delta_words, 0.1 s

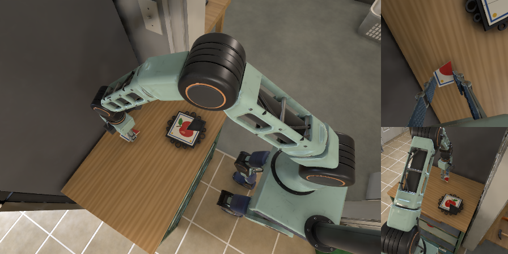R -292 719 280, -15 99 4, 80 15 -58, 51. Base. Camera 775, -3 92 39, 100 3 0

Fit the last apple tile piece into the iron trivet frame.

R right 34 up 10 away 7 tipnear 2 cw 20 tipleft 8 close 6 B500500500
